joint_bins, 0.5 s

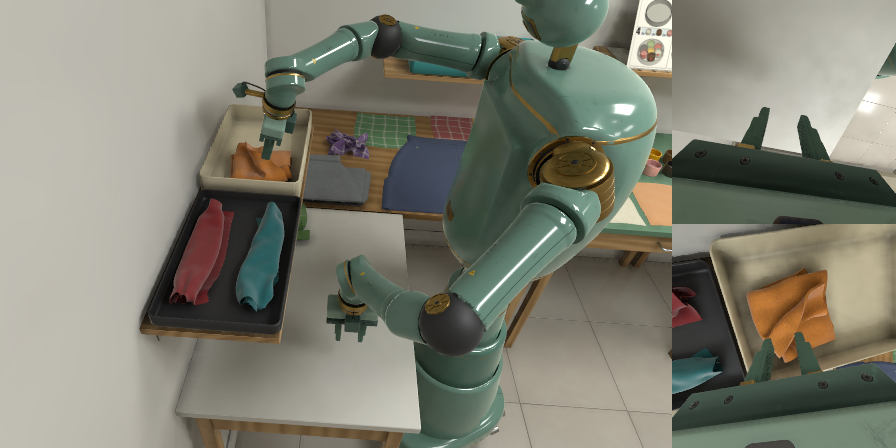R joints 102 2 -102 56 -127 105 19, 587 -53 420, 24 -20 -95, 0 -98 21, 30. L joints 66 46 -107 101 83 -71 -5, 368 235 113, 0 0 -100, -100 0 0, 41. Torso joints 502. Base. Camera 423 851 1028, -1 -74 -68, -100 -4 5

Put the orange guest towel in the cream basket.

129 171 152 166 147 123 132 70 128 128 128 128 128 128 128 94 128 128 128 128
